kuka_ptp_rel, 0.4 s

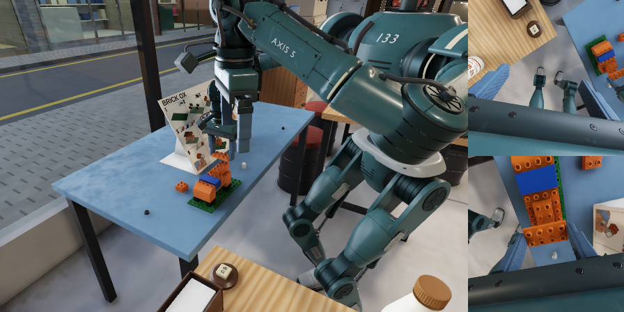R joints 69 34 -81 95 -108 88 14, 470 -140 134, 0 0 -100, 71 -71 0, 63. L joints 86 30 -61 84 83 -116 51, 512 169 359, 0 0 -100, 0 -100 0, 110. Torso joints 375. Base. Camera 634 619 575, -23 -84 -50, -97 26 0

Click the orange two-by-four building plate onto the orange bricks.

R: PTP_REL {A1 -1.15, A2 -1.35, A3 -0.78, A4 -2.51, A5 -1.19, A6 -1.68, A7 -0.81}
R: GRIP(52.9)
L: PTP_REL {A1 -0.03, A2 0.04, A3 0.01, A4 -0.02, A5 -0.01, A6 0.03, A7 -0.06}
